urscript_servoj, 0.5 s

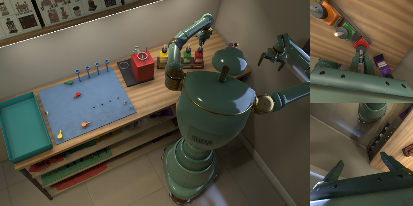R joints 125 57 -94 114 -112 127 -166, 397 -261 1186, 0 0 -100, 0 100 0, 110. L joints 85 20 -65 60 115 -128 -46, 606 183 1029, 0 0 -100, 80 -60 0, 15. Torso joints 353. Base. Camera -908 78 2451, 53 15 -83, 32 -95 4
servoj([2.1873, 0.9927, -1.6475, 1.9973, -1.9583, 2.2156, -2.8937]) # right
rq_move(0) # right
servoj([1.4799, 0.3492, -1.1319, 1.0456, 2.0132, -2.2398, -0.8021]) # left
rq_move(220) # left
set_torso([0.353])
set_base([0.000, 0.000, 0.0000])

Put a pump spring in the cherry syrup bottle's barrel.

servoj([1.4398, 0.3481, -1.1251, 1.0449, 1.9583, -2.1944, -0.8369]) # left
rq_move(255) # left
set_base([0.000, 0.000, 0.0001])
